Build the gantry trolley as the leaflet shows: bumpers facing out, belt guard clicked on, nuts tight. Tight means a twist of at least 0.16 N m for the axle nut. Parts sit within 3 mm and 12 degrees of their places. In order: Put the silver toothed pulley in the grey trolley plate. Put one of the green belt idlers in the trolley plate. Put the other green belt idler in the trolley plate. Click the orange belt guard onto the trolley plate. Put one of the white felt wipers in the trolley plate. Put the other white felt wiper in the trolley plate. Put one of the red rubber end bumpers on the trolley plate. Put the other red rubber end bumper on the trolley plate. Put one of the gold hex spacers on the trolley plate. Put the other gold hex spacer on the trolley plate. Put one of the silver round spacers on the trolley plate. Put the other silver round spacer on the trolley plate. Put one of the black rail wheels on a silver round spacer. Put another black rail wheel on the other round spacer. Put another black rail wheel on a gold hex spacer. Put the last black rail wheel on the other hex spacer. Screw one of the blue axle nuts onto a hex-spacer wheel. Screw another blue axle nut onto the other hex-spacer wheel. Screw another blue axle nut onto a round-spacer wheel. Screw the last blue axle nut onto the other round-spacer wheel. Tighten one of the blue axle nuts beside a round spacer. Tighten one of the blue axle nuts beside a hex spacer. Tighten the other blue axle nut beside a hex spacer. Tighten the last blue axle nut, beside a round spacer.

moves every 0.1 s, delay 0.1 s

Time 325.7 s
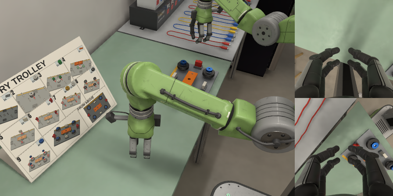C544 R558663519500600500534501406020t518482647i518519647m482518647r482481647e607619462 L496660368499600499506501600020t518518647i518482647m482482647r482518647e570613349

hold
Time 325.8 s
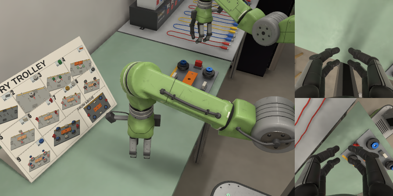C544 R558663519500600500534501406020t518482647i518519647m482518647r482481647e607619462 L496660368499600499506501600020t518518647i518482647m482482647r482518647e570613349

done
